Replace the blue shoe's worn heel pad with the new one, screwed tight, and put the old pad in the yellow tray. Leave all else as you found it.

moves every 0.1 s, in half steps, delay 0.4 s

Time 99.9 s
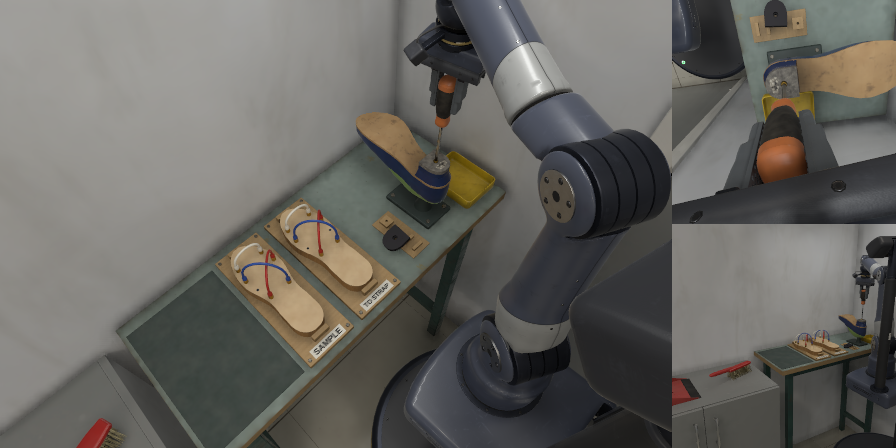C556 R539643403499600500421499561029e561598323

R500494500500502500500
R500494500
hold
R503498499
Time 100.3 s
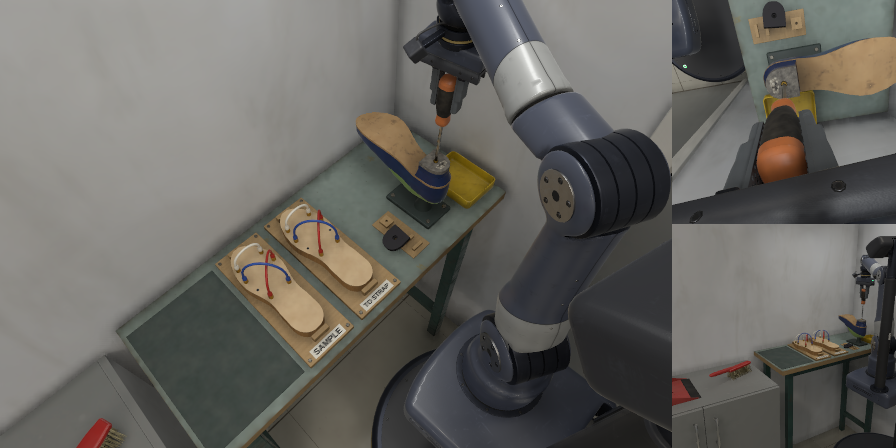C556 R539643403498600500423499564029e561598323

hold
R500498500
hold
hold
R503500499
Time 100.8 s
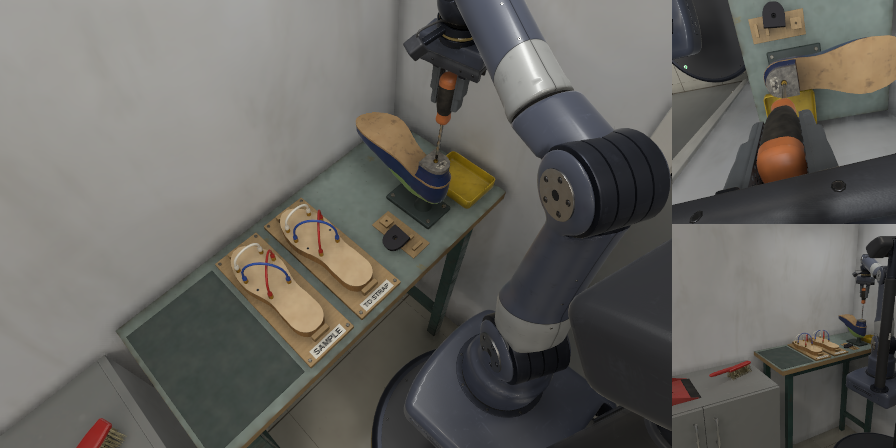C556 R539642403498600500424499565029e561598323

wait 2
R501498498500520500500
R501498498500554500500
R499498497500576500500
R499500497500582500500
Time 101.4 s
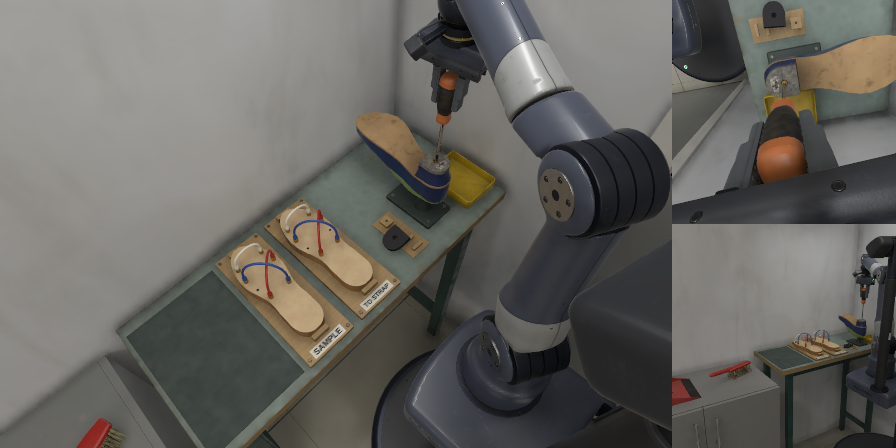C556 R539642403499600499424499565029e561598323

R500500500500582500500
R500500500500584500500
R500498500500584500500
R504498500499584502500
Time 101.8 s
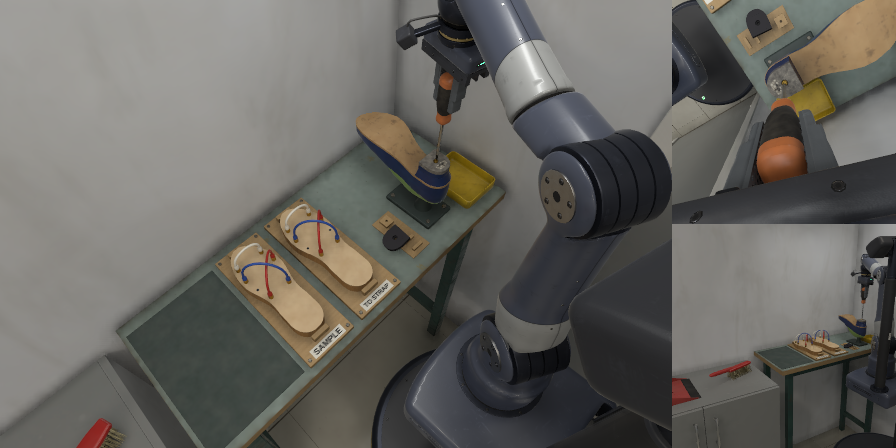C556 R539642403499600500464499593029e561598322

R504500502499582502500
R500500500500584500500
R499500502498584499500
R501498498500582500500
